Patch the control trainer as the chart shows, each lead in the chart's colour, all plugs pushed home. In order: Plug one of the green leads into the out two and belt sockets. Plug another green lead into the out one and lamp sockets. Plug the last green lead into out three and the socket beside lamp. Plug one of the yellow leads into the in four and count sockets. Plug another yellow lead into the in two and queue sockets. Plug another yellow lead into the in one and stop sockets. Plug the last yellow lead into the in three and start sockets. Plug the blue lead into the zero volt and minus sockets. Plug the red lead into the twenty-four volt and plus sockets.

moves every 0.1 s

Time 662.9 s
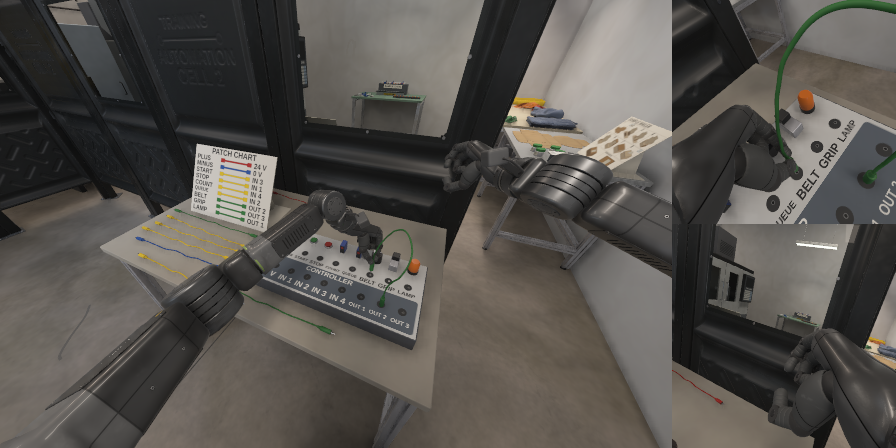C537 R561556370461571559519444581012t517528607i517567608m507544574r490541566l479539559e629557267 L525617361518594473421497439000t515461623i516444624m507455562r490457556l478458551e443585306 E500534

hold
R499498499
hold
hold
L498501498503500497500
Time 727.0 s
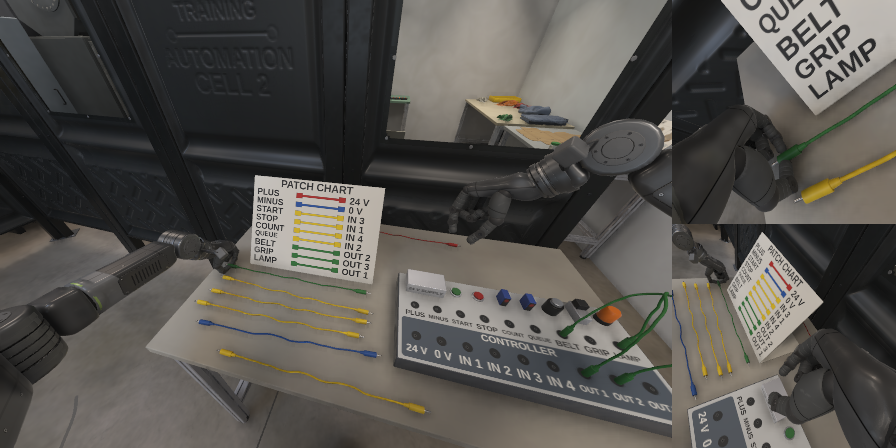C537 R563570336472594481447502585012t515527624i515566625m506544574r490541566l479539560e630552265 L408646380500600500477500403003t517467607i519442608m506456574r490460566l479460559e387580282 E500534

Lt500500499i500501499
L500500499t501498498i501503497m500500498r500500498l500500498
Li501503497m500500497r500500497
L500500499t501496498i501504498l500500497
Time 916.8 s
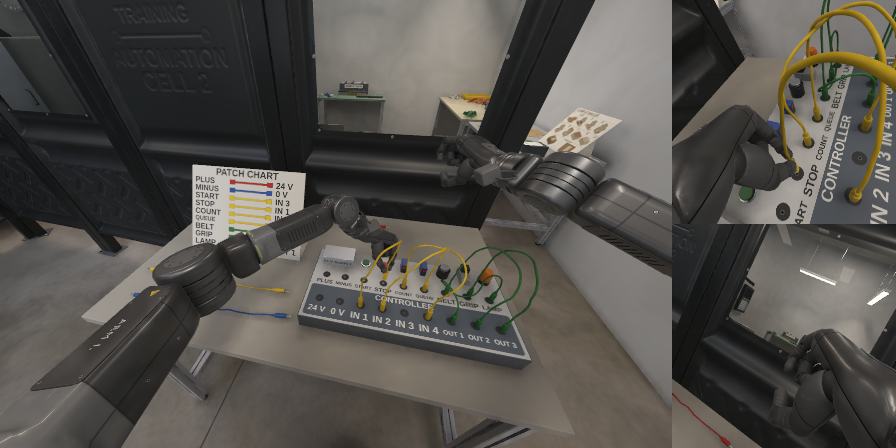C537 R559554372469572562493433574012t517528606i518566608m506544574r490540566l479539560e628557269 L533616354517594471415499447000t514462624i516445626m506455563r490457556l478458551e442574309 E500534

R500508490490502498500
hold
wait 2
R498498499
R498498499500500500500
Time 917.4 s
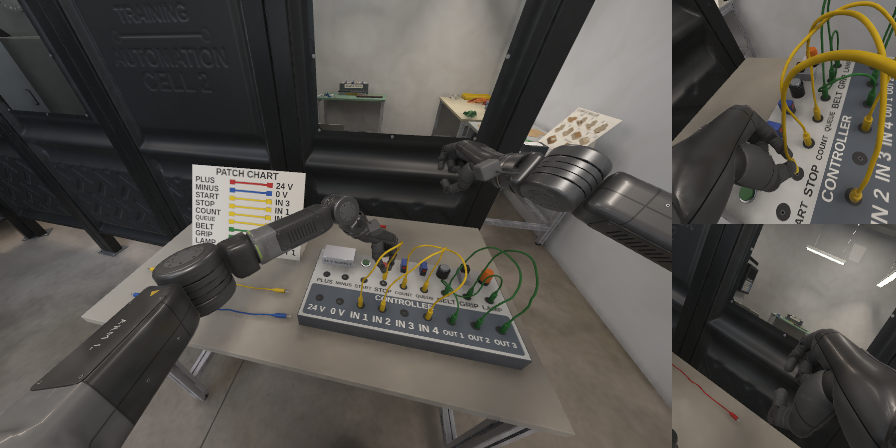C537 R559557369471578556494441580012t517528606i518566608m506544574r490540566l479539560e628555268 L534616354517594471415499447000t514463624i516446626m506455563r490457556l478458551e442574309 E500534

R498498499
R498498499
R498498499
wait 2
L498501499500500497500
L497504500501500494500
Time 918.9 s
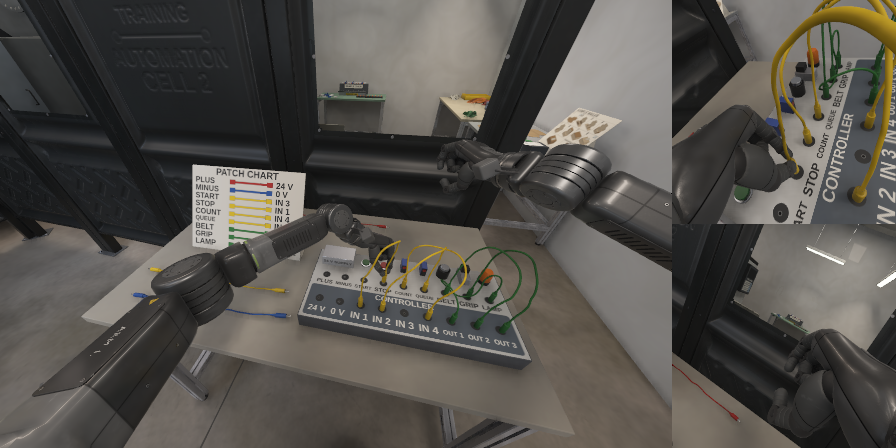C537 R559557369471578556494441580012t517528606i518566608m506544574r490540566l479539560e628555269 L533620354523593472415505447000t515462624i516446626m506455563r490457556l478458551e440579308 E500534

Lt501489497i502511496
Lt501488496i502512495
Li502512496
hold
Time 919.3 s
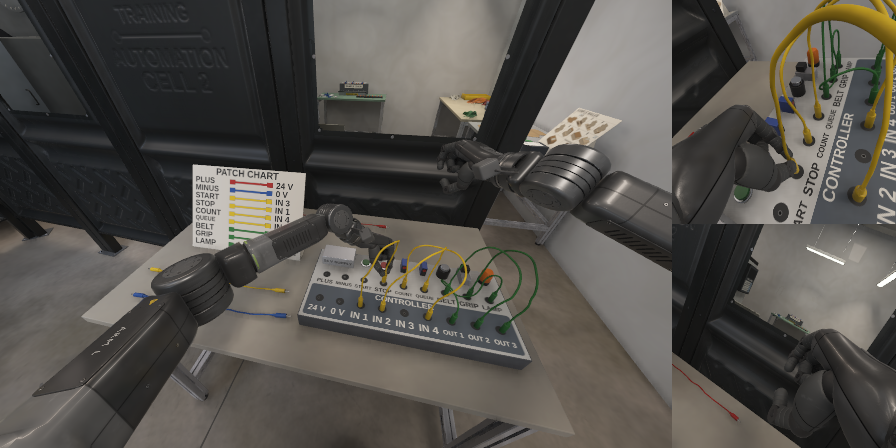C537 R559557369471578555494441580012t517528606i518566608m506544574r490540566l479539560e628555269 L533621354523593472415505447000t515462624i516446625m506455563r490457556l478458551e440579308 E500534

hold
hold
L499504498t502487496i502513495
L499507498t502486495i502514494
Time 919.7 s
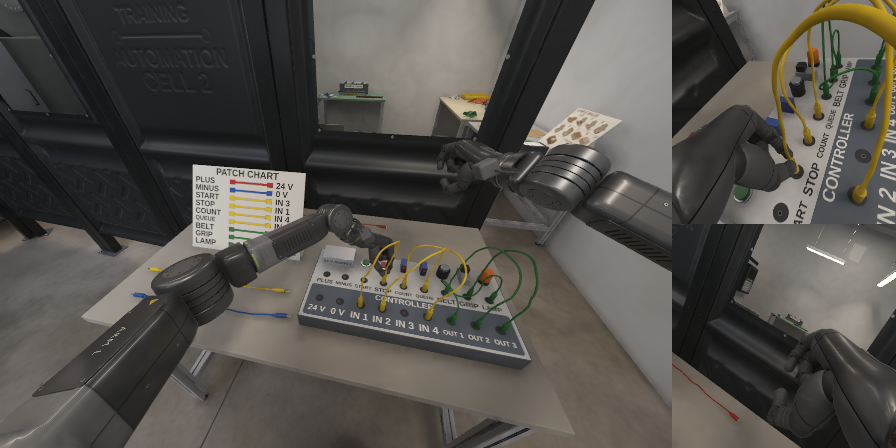C537 R559557369471578555494441580012t517528606i518566608m506544574r490540566l479539560e628555269 L533621354523593472415505447000t515462624i517446626m506455563r490457556l478458551e440579308 E500534

L499510498i502515494
L499510498
L498512498
L498513498t501486495
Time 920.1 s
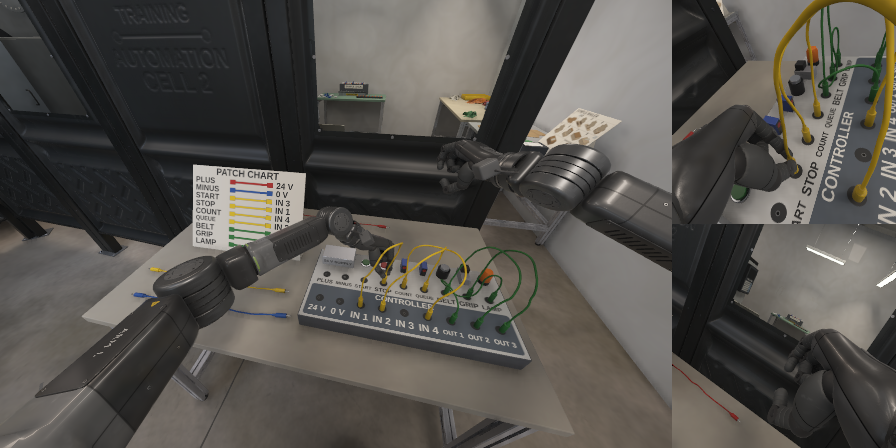C537 R559557369471578556494441580012t517528606i518566608m506544574r490540566l479539560e628555269 L533622354524593472415506447000t516462624i516446626m506455563r490457556l478458551e440580308 E500534

L498514498
L498514498
L498514498
hold
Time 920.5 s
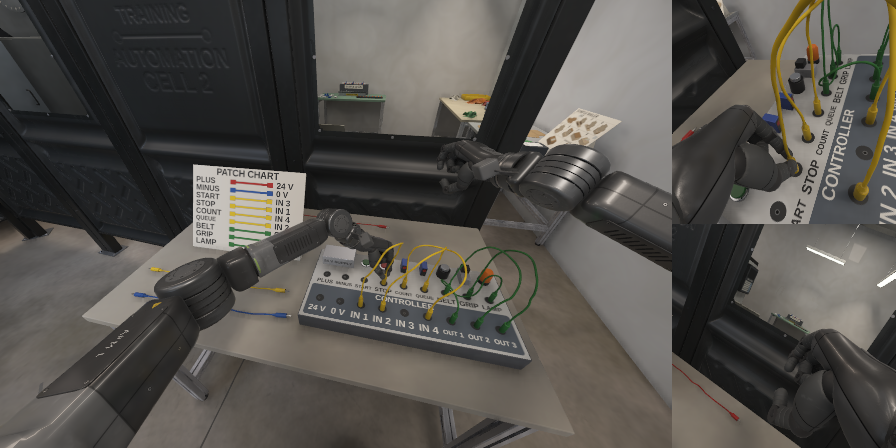C537 R559557370471578556494441580012t517528606i518566608m506544574r490540566l479539560e628555269 L533624355524593472415506447000t516462624i516446626m506455563r490457556l478458551e441581308 E500534

hold
hold
hold
hold
R501503492494500497500 L499505498500502501500t500488496i502512495m500500501
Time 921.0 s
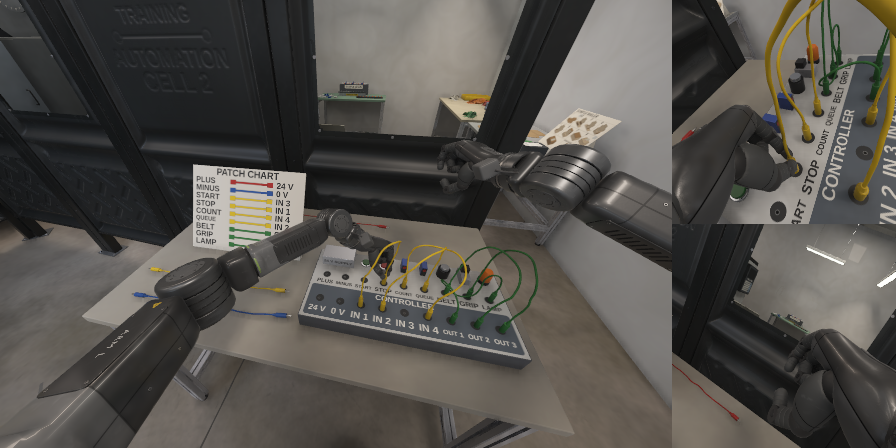C537 R559557370471578556494441580012t517528606i518566608m506544574r490540566l479539560e628555269 L533624355524593472415506447000t516462624i516445626m506455563r490457556l478458551e441581308 E500534

R503508482489499494500 L499500499500504501500t500497499i501503498m500502503r499500503l501502502
R506513472483498491500 L500499499500505501500t499507500i499493499m500500506r500503505l500501504
R506516466480497489500 L499497500500504501500t499510500i499489500m500501506r500502505l500502505
R506517462478497487500 L495485504500499500500t499511500i499488500m500500505r500501503l500501504
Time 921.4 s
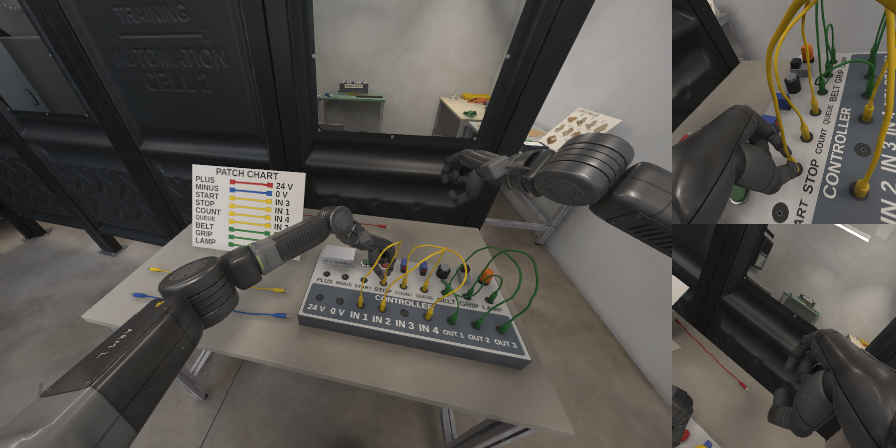C537 R561561362477588542488454588012t517528606i518566608m506544574r490540566l479539560e629552266 L533623354522593471413505451000t516464624i516443625m506456567r490459560l478460554e442581307 E500534

R506517462478497487500 L491468508500495500500i499493501m500500502r500500502l500500502
R506517463479498488500 L489452510500495500500t500503500m500500502r500500502l500500502e491473506
R506516466480498489500 L490444509t500500501m500500502r500500502e495468506
R506514471483498490500 L492439507i500501500r500500502e499466506
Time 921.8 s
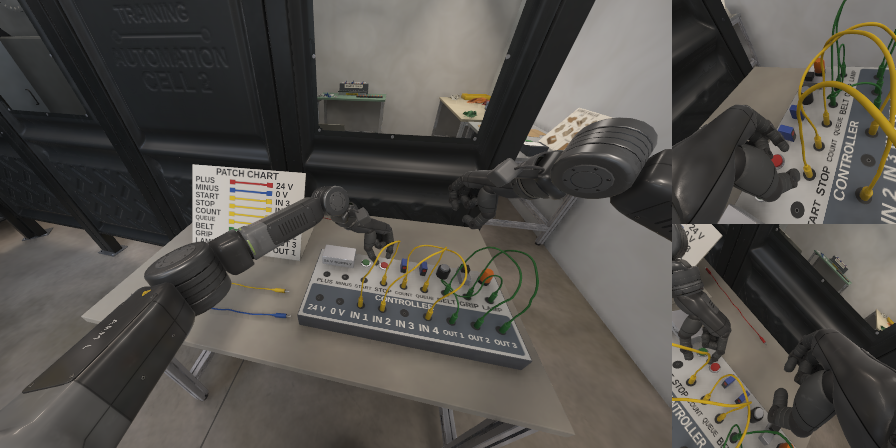C537 R565569345493599512479486597012t517528606i518566608m506544574r490540566l479539560e629550266 L530608358523593472415505447014t515473624i515433626m506456571r490459563l478460557e440572309 E500534

R505511478486498492500 L493438505500500500500t500499500m500500502r500500502l501500502e500467504
R502505488 L494437503m500500502r500500502e502466503
R499501495497500498500 L494438501e504466502
L491440496500499500500
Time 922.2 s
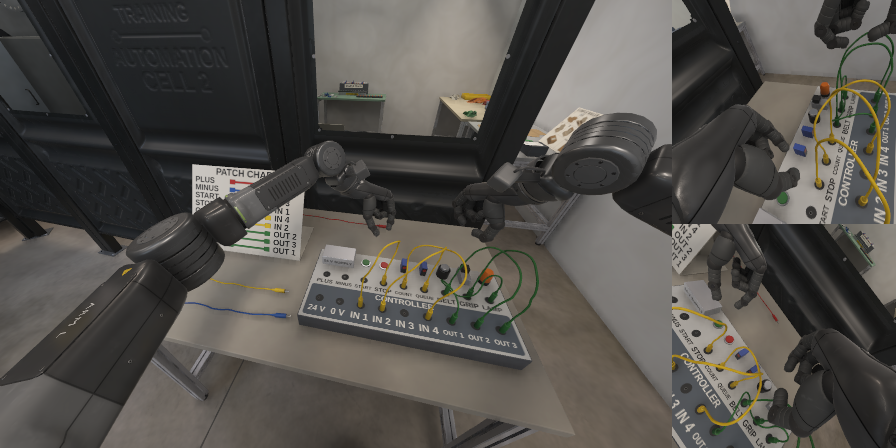C537 R567572339500600500477500597012t517528606i518566608m506544574r490540566l479539560e629549266 L528584360523593472415505447012t515472624i515434626m507457573r490459566l479461559e440559311 E500534

L486445489500498500500
L473457478500496500500
L461471469500495501500
L453486463499494501500e440497487
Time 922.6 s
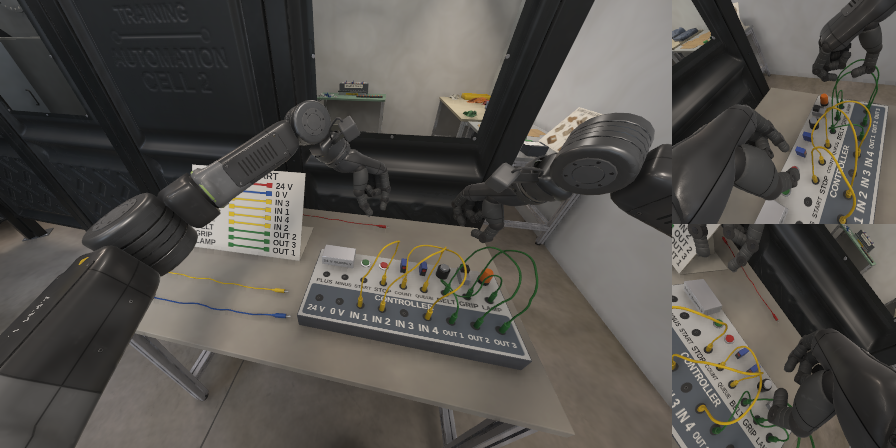C537 R566573339500600500477500597012t517528606i518566608m506544574r490540566l479539560e628549266 L519567353524593473418505443012t515472624i515434626m507457574r490459566l479461559e428552309 E500534

L451494461499493501500
L451499460499493501500
L451501460499493501500
L450500461499493501500
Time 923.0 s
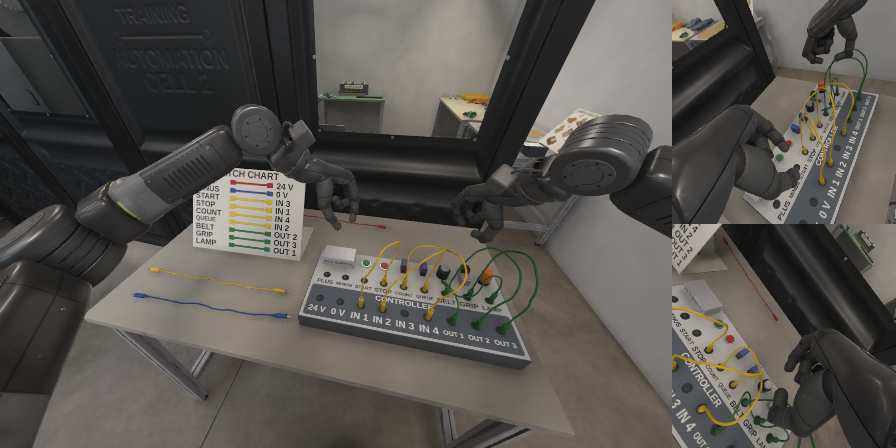C537 R567573339501600500477500597012t517528606i518566608m506544574r490540566l479539560e629549267 L504566340525594475423504437012t515472624i515434626m507457574r490459566l479461559e406553302 E500534

L448500464499493501500
L444501472499493501500e450503463
L441502480499492501500e455502461
L439503492498492501500e459504460
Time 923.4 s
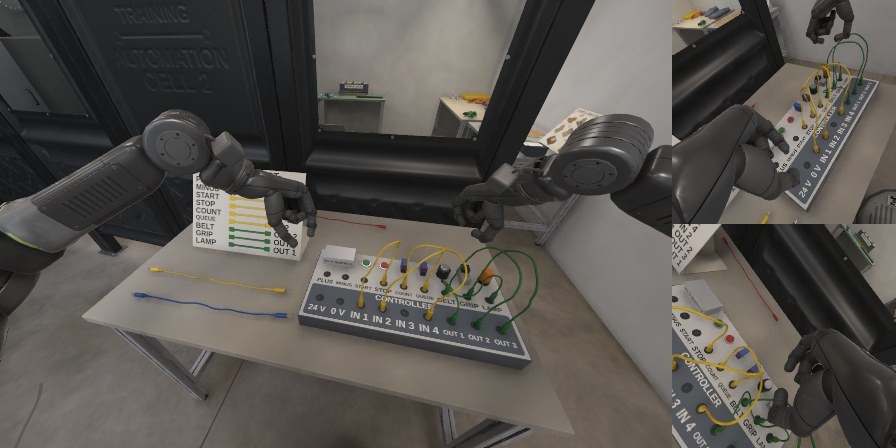C537 R567573339500600500477500597012t517528606i518566608m506544574r490540566l479539560e629549267 L484566328527594477430503429012t515472624i515434626m507457574r490459566l479461559e387554288 E500534

L439504501498492501500e466505462
L439505509499492501500e472504464
L441504514499491502500
L441504516499491502500
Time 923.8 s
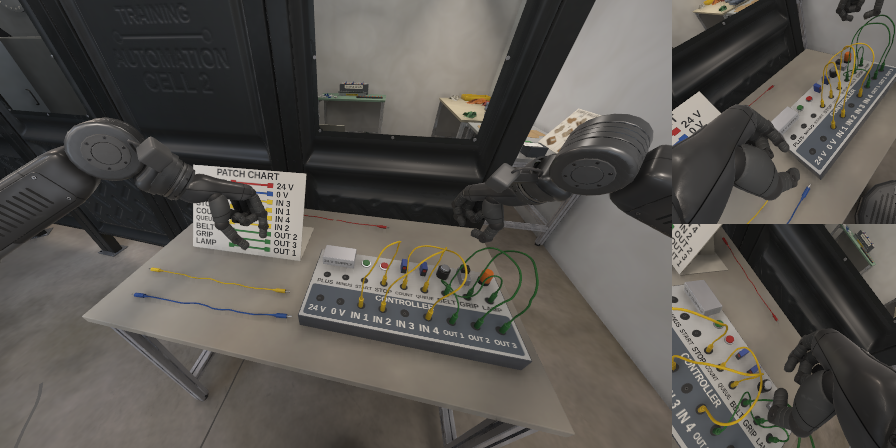C537 R567573339501600500477500597012t517528606i518566608m506544574r490540566l479539560e629549267 L458569330528594480439501421012t515472624i515434626m507457574r490459566l479461559e376556274 E500534

L443505515499492502500
L452503513500493501500
L464502510500495501500
L479501505500497501500
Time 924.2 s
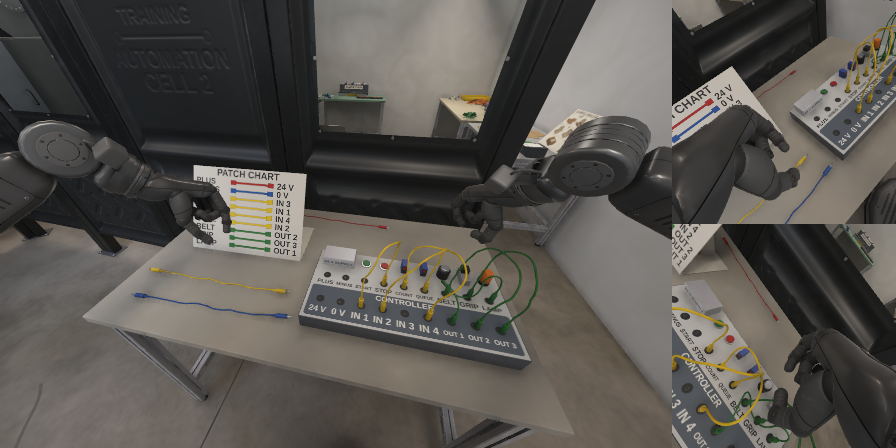C537 R567573339501600500477500597012t517528606i518566608m506544574r490540566l479539560e629549267 L440570335529594481447499415012t515472624i515434626m507457574r490459566l479461559e371557266 E500534

hold
L499499500
hold
hold
hold
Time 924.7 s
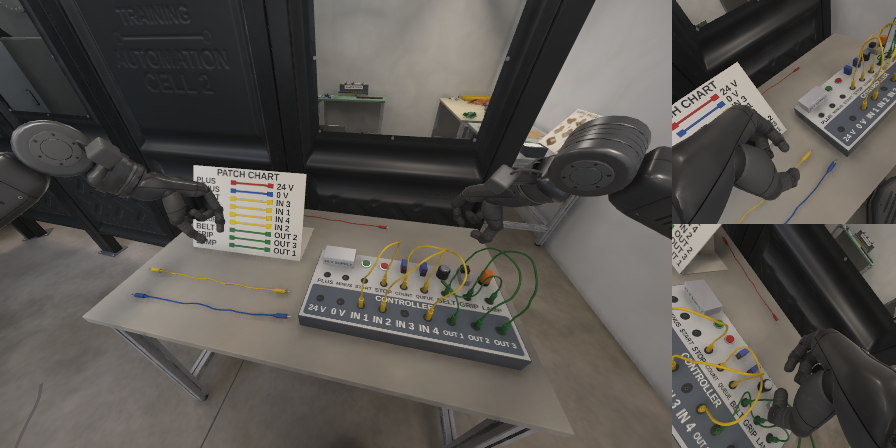C537 R567573339501600500477500597012t517528606i518566608m506544574r490540566l479539560e629549267 L437571336528594482448499415012t515472624i515434626m507457574r490459566l479461559e371557265 E500534

hold
R502500499 L501499499
hold
hold
L501499500
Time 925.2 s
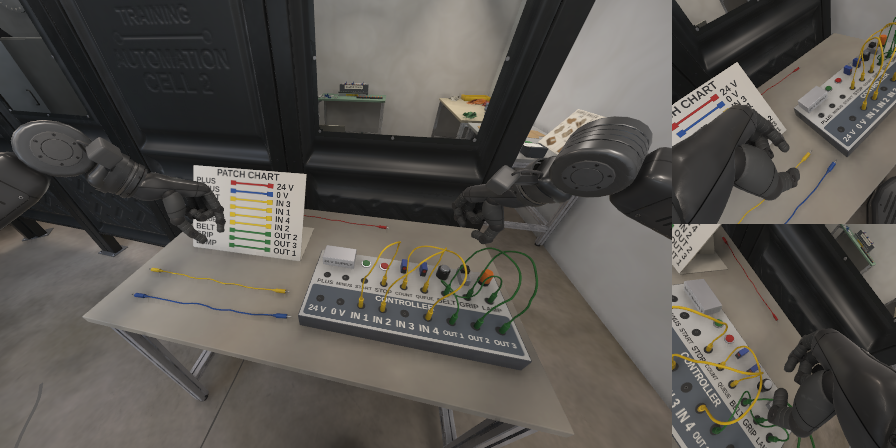C537 R567573339501600500477500597012t517528606i518566608m506544574r490540566l479539560e629549267 L437571336528594482448499415012t515472624i515434626m507457574r490459566l479461559e371557265 E500534

hold
hold
L500499499 B498503503
B493514511
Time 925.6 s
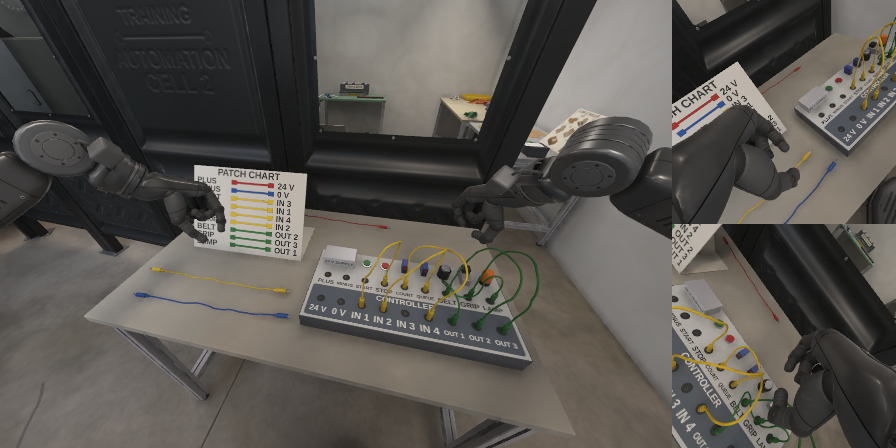C537 R567574339500600500477500597012t517528606i518566608m506544574r490540566l479539560e629549266 L437571336528594481448499415012t515472624i515434626m507457574r490459566l479461559e371557266 E500534

B485527521
B479537528
B478538530
B483531524
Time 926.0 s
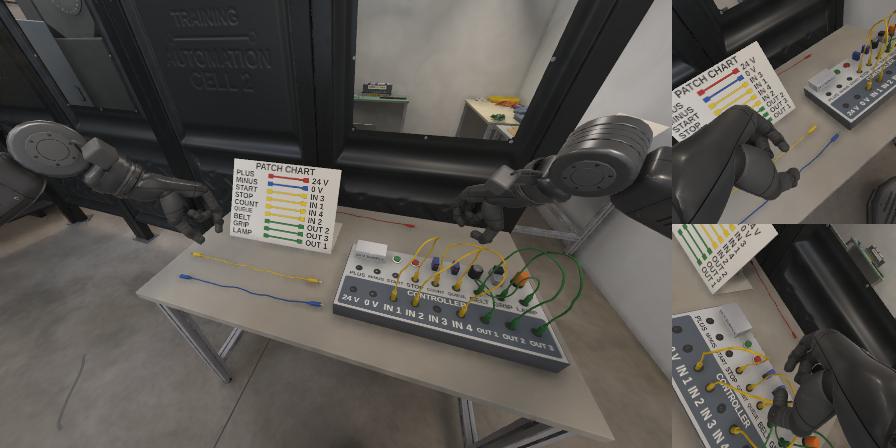C537 R567572339501600500477500597012t517528606i518566608m506544574r490540566l479539560e633549267 L437571336529594482448500414012t515472624i515434626m507457574r490459566l479461559e374557267 E500534

B491517514
hold
hold
hold
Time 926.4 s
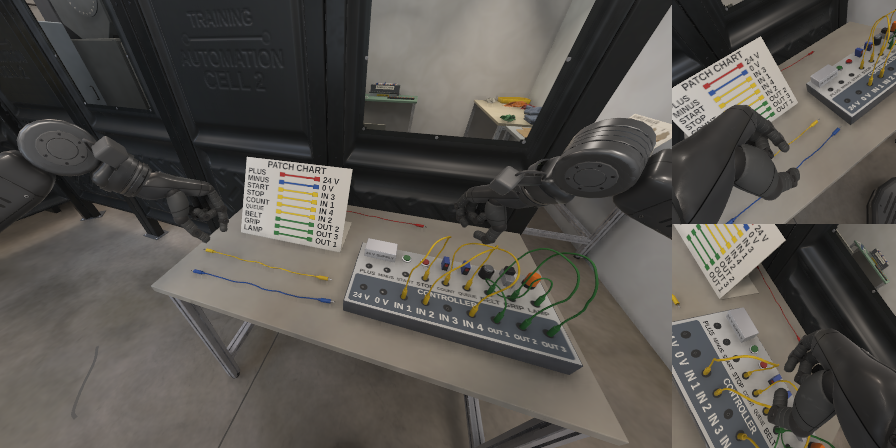C537 R568574339500600500478500598012t517528606i518566608m506544574r490540566l479539560e629550265 L438570336528594482448499415012t515472624i515434626m507457574r490459566l479461559e370557266 E500534

hold
hold
R496497498500500500500
hold
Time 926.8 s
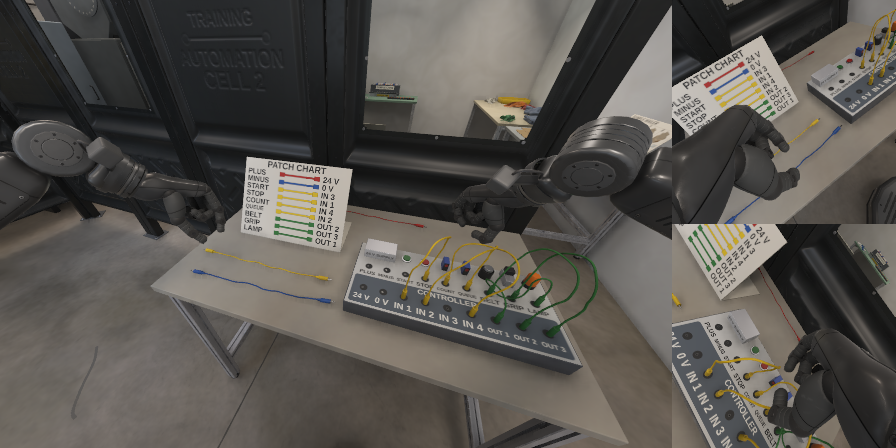C537 R567573339501600500477500597012t517528606i518566608m506544574r490540566l479539560e630549267 L437571336528594482448499414012t515472624i515434626m507457574r490459566l479461559e371557266 E500534

R502500500
hold
hold
R484499494500503500500
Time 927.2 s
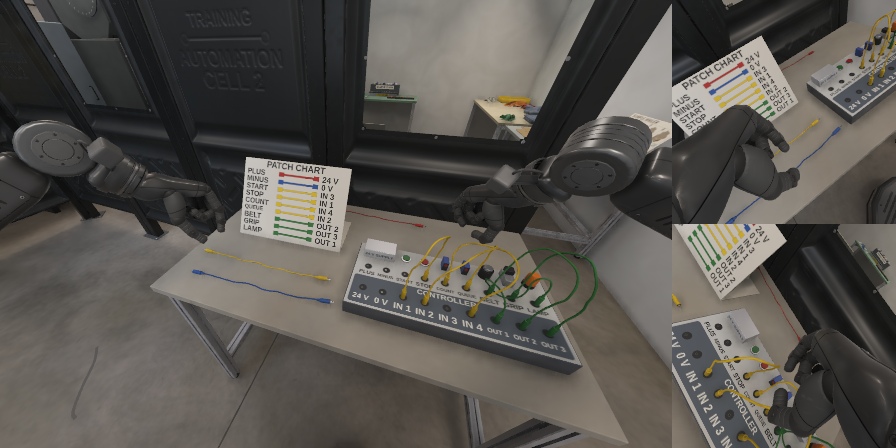C537 R567573339500600500477500597012t517528606i518566608m506544574r490540566l479539560e629549266 L437571336528594482448499415012t515472624i515434626m507457574r490459566l479461559e371557265 E500534

R467499489500506500500
R451499485500508500500
R445499485500509500500
R440501485500510500500e466485545
